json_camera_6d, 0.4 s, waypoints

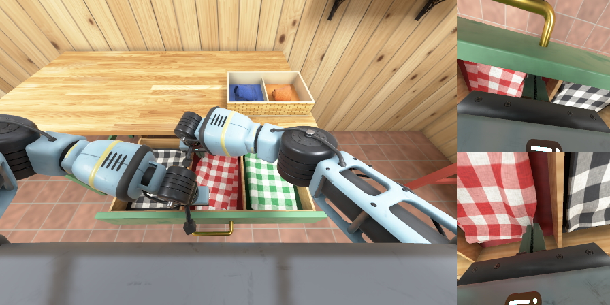R -114 9 638, 0 39 92, -100 0 0, 2. L -113 171 525, 0 47 88, -100 1 0, 3. Base. Head 0 55. Camera 1243, 0 -57 -82
{"right": {"position": [-0.114, 0.009, 0.638], "rotation": [0.004, 0.920, -0.392, -1.000, 0.004, -0.002], "gripper": 0.002}, "left": {"position": [-0.113, 0.171, 0.525], "rotation": [0.007, 0.883, -0.469, -1.000, 0.008, -0.002], "gripper": 0.003}, "base": [0.000, 0.000, 0.000], "head": [0.001, 0.960]}

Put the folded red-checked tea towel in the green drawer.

{"right": {"position": [-0.124, 0.015, 0.643], "rotation": [0.006, 0.920, -0.392, -1.000, 0.006, -0.003], "gripper": 0.017}, "left": {"position": [-0.121, 0.176, 0.532], "rotation": [0.000, 0.884, -0.468, -1.000, -0.002, -0.004], "gripper": 0.018}, "base": [0.000, 0.000, 0.000], "head": [-0.003, 0.959]}
